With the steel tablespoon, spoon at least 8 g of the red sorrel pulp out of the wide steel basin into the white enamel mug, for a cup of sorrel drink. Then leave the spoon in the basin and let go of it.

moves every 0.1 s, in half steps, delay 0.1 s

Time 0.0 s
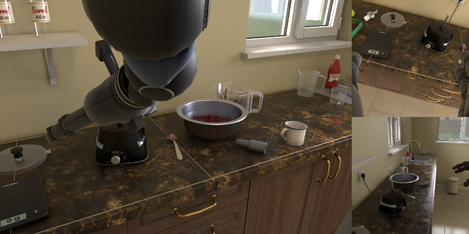C524 R469555367455555571580490559153t500408677i515590678m485590678e519417361

R499498497
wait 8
R501498498t500501500i500499500m500499500
R505502508497504505500t500509500i500491500m500491500e505490492
R508506521492510514500t500512500i500488500m500488500e510480485
R510510532487516520500t500511499i500489499m500489499e516480493
R514514542483520523500t500508499i500490499m500490499e520482498
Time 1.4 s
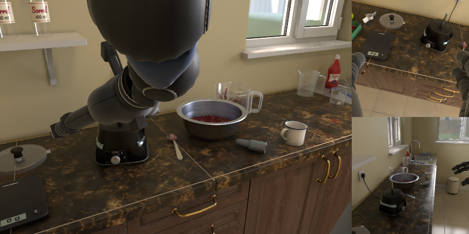C524 R470556369455554571583496556143t500416677i515582679m485582679e520414358

R515514547482522524500t500507500i500489500m500489500e526490519
R515512547482522524500t500506500i500488500m500488500e531504548
R515514547481522526500t500506500i500488500m500488500e537516565
R514514549481522526500t500507500i500488500m500488500e539516567
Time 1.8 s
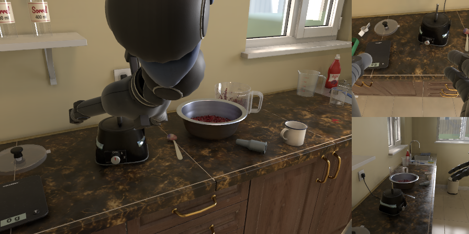C524 R473559379456555571589517542120t500426677i515568678m485568678e524413360

R515514547481522526500t500508500i500488500m500488500
R515512545482520524500t500508500i500488500m500488500
R516514543482520524500t500509500i500488498m500488498
R515514545484522525500t500509500i500488493m500488493
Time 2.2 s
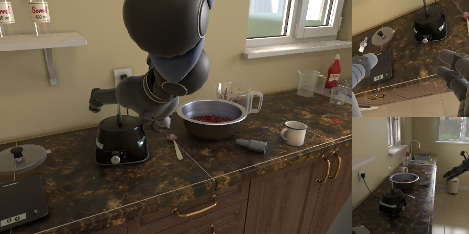C524 R476563390456556570589539524096t500435677i515554678m485554678e532416374

R513512543483522527500t500510500i500488487m500488487e554532572
R513514543481522526500t500510500i500487485m500487485e569540583
R513514543482522524500t500510498i500489489m500489489e572538578
R513514543482522524500t500512490i500491494m500491494e567534566
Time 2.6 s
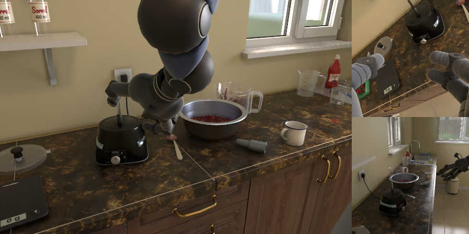C524 R479566400457557570581558503068t500447677i515537666m485537666e543422388

R512512541482522524500t500512485i500498498m500498498
R512512541482522524500t500512485i500497500m500497500
R512514541482522524500t500510491e594564584
R514514542482522524500t500507497i500499500m500499500e605576589
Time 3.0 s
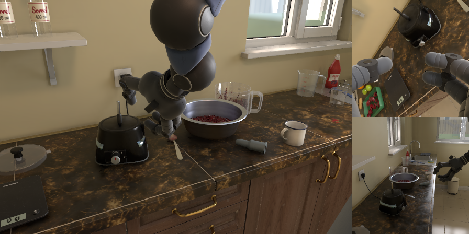C524 R482570410458558570568571482045t500463663i515530660m485530660e556428399

R515516545481522526500t500499504i500496499m500496499e596562569
R513514543482522524500t500495503i500500499m500500499e592562560
R511514540482522524500t500500498e591562554
R512514538481522523500i500501500m500501500e585554541
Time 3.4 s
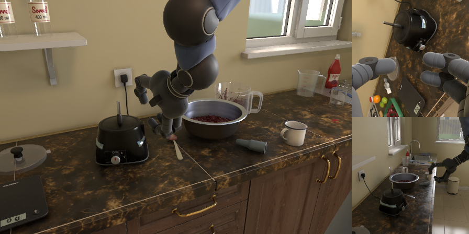C524 R486574420459560568550578462039t500465662i515527660m485527660e575441414

R512514538481524523500t500503497
R511516540481524523500t500503500
R511516540481522523500t500503500
R512516541482522522500
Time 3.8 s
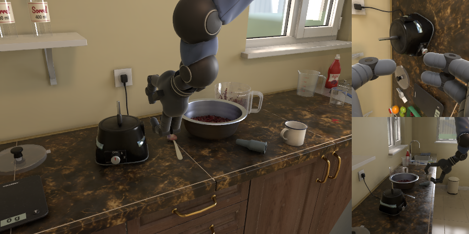C524 R488578429461563567528578443037t500468659i515528660m485528660e589450421

R513514539482524522500
R512516538481524523500
R510518537482524522500e559540515
R512518538480524521500e550534510
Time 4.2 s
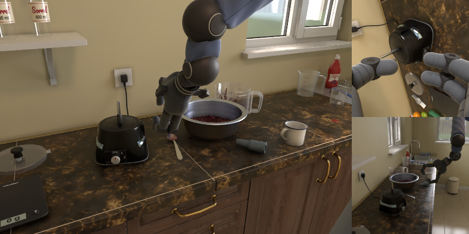C524 R491582438462566565504571430035t500470659i515528660m485528660e603458425

R510516537480524521500e550538510
R510516537480526521500e550540510
R510518537479526518500
R511520535479526518500
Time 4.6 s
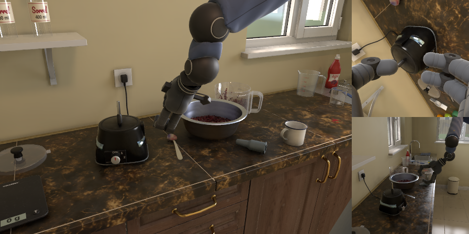C524 R494586447464569562479559422035t500470659i515528660m485528660e611465427

R511520535479526518500
R511520535479526518500
R511520535479526515500
R509522534480528513500e520530505
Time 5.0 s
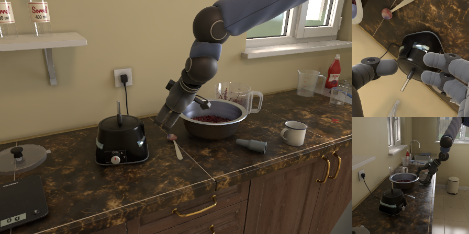C524 R496592455467574558457542420035t500470659i515528660m485528660e618472428

R509522534480528513500e511526505
R508524533478528512500
R508524533478528512500
R509526531478528510500
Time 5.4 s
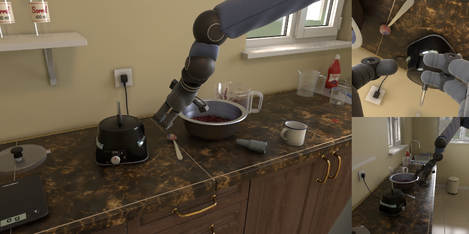C524 R498597463470580552437525426035t500470659i515528660m485528660e621477429

R509526531476528509500
R505528529477530507500
R506532528476530504500e484528507
R505530526477528502500e480526506
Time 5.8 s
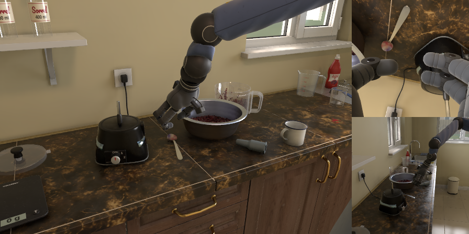C524 R501604470476587544421508439035t500470659i515528660m485528660e621483431

R506532525476528501500e475524506
R507534523475528499500e468526506
R505536522473526495500
R504540517472524492500
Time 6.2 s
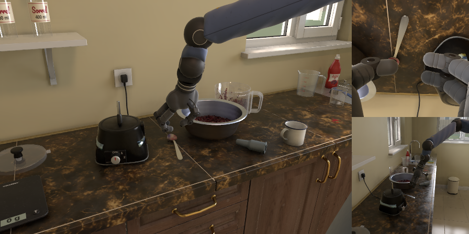C524 R502612476483593532410498457035t500470659i515528660m485528660e616487432

R500542514471522489500
R499542509472520488500
R499534506477516488500
R499526502483510489500
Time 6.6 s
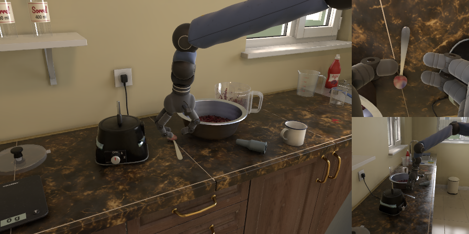C524 R503622479493599513404497473035t500470659i515528660m485528660e604494433

R498512499490506494500
hold
hold
hold
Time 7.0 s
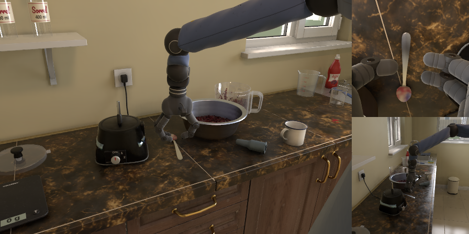C524 R503626480499600505402500479035t500470659i515528660m485528660e597497433

hold
hold
R498496496
hold
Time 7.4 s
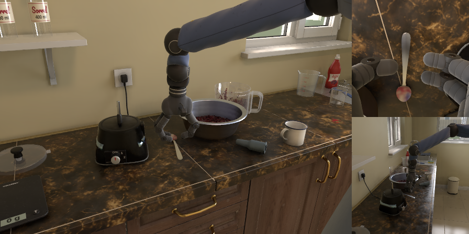C524 R503626480499600505402500478035t500470659i515528660m485528660e596497433

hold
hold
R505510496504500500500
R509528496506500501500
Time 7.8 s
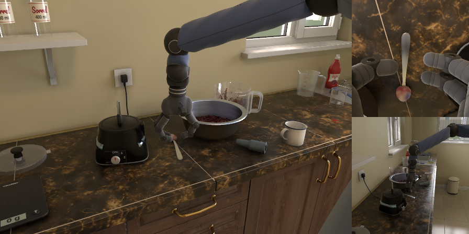C524 R503626480499600505402500478035t500470659i515528660m485528660e596497433

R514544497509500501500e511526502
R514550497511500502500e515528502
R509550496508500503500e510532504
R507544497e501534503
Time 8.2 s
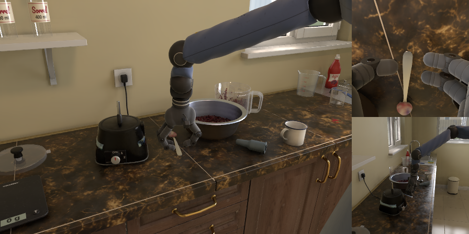C524 R506636480498599511402500478035t500470659i515528660m485528660e599501433

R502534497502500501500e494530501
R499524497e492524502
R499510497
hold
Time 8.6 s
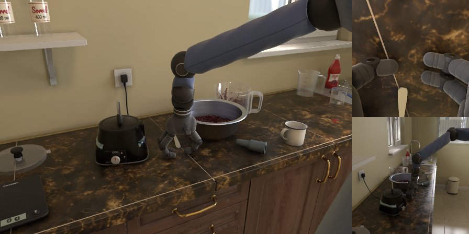C524 R506643480497599512402500478035t500470659i515528660m485528660e599506433

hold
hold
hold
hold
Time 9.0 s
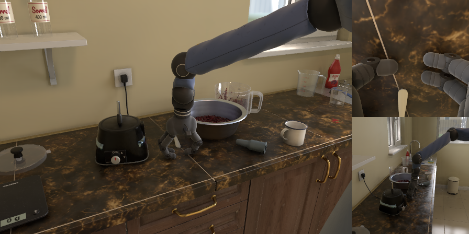C524 R506643479497599512402499478035t500470659i515528660m485528660e600506433

hold
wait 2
R496494510501506498500t500495500i500506501m500506501
R494494525501514498500
R493494538500522500500m500505500
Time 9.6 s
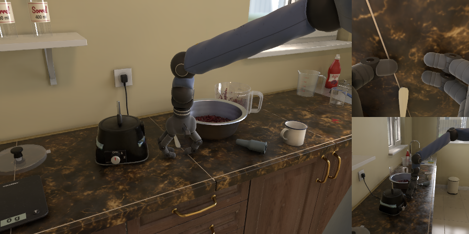C524 R506643481498599512402500481040t500468659i515530660m485530660e599507433

R492494547500526500500t500498500i500502500
R493492550502526501500
R492494547502524501500
R492498542500522500500
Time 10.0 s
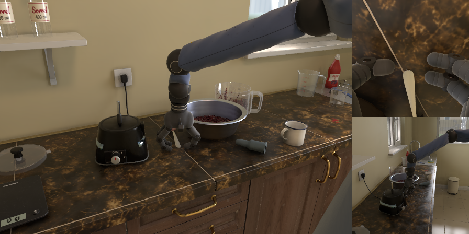C524 R505642492499599512400500500046t500465659i515533660m485533660e593509433

R490498539501518498500e448518493
R490500534503516499500e452514494
R488500530503514499500
R489498521503504499500
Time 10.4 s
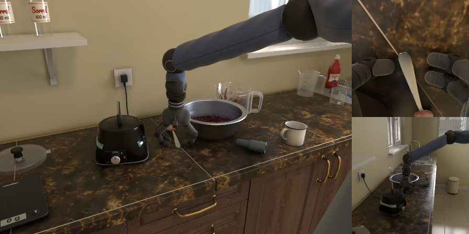C524 R503643500501599512401500513046t500465659i515533660m485533660e585512432

R484498507500492500500
R484498499500484500500
R482498496502480501500
R483498494503482499500
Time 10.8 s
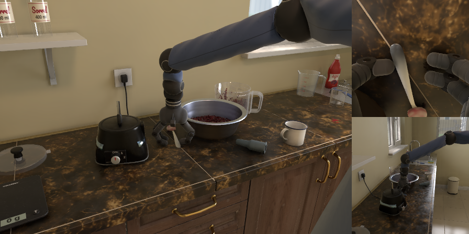C524 R500643503501599512400500507046t500465659i515533660m485533660e580513431

R487498494501488498500
R492498495500494500500
Ri500502501
hold
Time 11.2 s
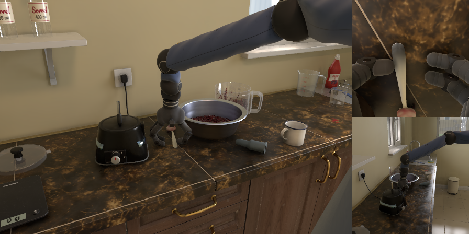C524 R497643502500599513400500499046t500465659i515533660m485533660e578513431

hold
Rt500507500i500492501m500492500
Rt500510500i500489500m500488500
Rt500513500i500488500m500488500
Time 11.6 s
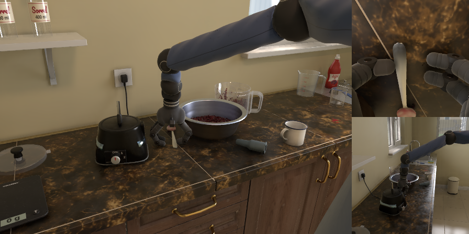C524 R497643502499599513400499499040t500468659i515530660m485530660e579512431

Rt500510500i500488500m500488500
Rt500507500i500489500m500489500
Rt500506500i500496500m500495500
Rt500506500i500496500m500496500
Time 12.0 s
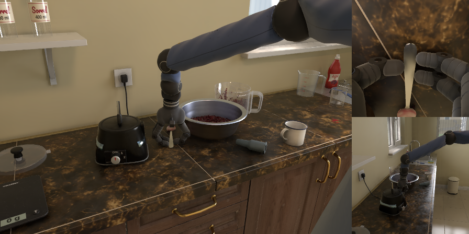C524 R497643502499599513400500499014t500480659i515516660m485516660e578513431

Rt500497498i500499499m500499499
Ri500498499
Rt500501498i500494499m500495499
Rm500495499
